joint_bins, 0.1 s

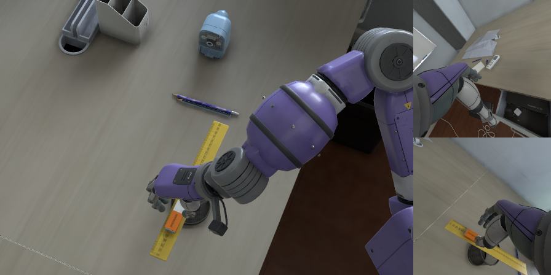R joints 45 130 -16 123 82 -53 84, 449 -443 156, 0 0 -100, 71 -70 0, 30, tips 15 26 124, 23 70 125, 6 71 125, -10 40 65. L joints 139 18 -62 110 72 -115 82, 480 -9 269, 0 0 -100, -100 0 0, 96, tips 15 12 123, 21 -106 124, 4 -106 125, -13 -107 122. Torso joints 243. Camera 616 14 1318, -21 -43 -88, -93 38 3

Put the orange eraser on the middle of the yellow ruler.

127 127 127 129 124 129 131 89 128 128 128 128 128 128 128 128 128 128 128 128 128 128 128 128 128 128 128 255 128 128 128 128 128 128 128 128 128 128 128 128 128
